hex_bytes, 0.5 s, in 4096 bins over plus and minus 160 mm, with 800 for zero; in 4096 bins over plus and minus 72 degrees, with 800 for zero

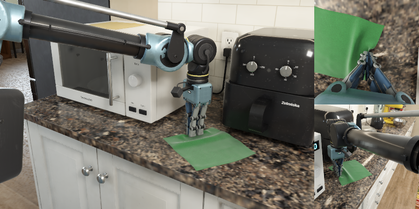R 118 414 857, 0 100 0, -44 0 90, 2. Camera 434, 0 36 93, 100 0 0

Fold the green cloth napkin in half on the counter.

8017A47887268087FDFDA
